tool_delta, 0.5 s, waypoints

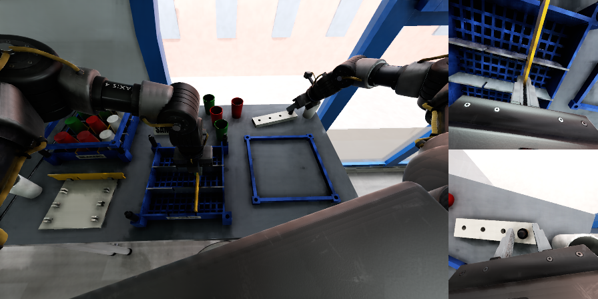R 327 541 637, -27 87 42, 85 0 53, 38. L -91 523 280, 0 100 1, 100 0 3, 3. Base. Head -17 54. Camera 1451, 0 81 58, 100 0 0

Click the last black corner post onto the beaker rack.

R496500507501500499462 L496500504500500501497 B500500500
